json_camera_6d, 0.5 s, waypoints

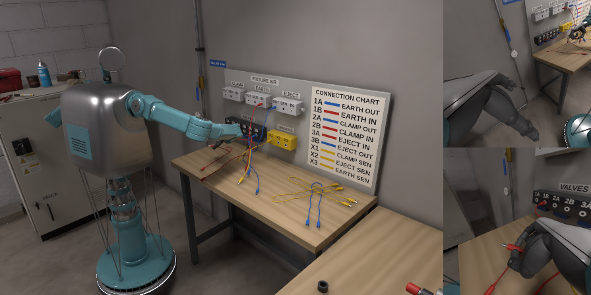R -42 1 1666, -61 64 46, 26 -39 88, 2, tips 18 34 106, 19 56 109, 6 45 63. L -672 -221 1953, 27 96 3, -86 26 -43, 96, tips 15 12 123, 21 -106 124, 4 -106 125. Base. Camera 790, -6 -91 -41
{"right": {"position": [-0.042, 0.001, 1.666], "rotation": [-0.748, -0.659, -0.073, 0.258, -0.390, 0.884], "gripper": 0.002, "thumb": [0.018, 0.034, 0.106], "index": [0.019, 0.056, 0.109], "middle": [0.006, 0.045, 0.063]}, "left": {"position": [-0.672, -0.221, 1.953], "rotation": [0.426, -0.086, -0.900, -0.864, 0.255, -0.434], "gripper": 0.096, "thumb": [0.015, 0.012, 0.123], "index": [0.021, -0.106, 0.124], "middle": [0.004, -0.106, 0.125]}, "base": [0.000, 0.000, 0.000]}

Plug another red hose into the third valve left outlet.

{"right": {"position": [-0.008, -0.023, 1.666], "rotation": [-0.603, -0.770, 0.207, 0.644, -0.318, 0.696], "gripper": 0.000, "thumb": [0.018, 0.039, 0.104], "index": [0.020, 0.051, 0.106], "middle": [0.006, 0.045, 0.063]}, "left": {"position": [-0.672, -0.220, 1.953], "rotation": [0.427, -0.087, -0.900, -0.864, 0.255, -0.434], "gripper": 0.096, "thumb": [0.015, 0.012, 0.123], "index": [0.021, -0.106, 0.124], "middle": [0.004, -0.106, 0.125]}, "base": [0.000, 0.000, 0.000]}
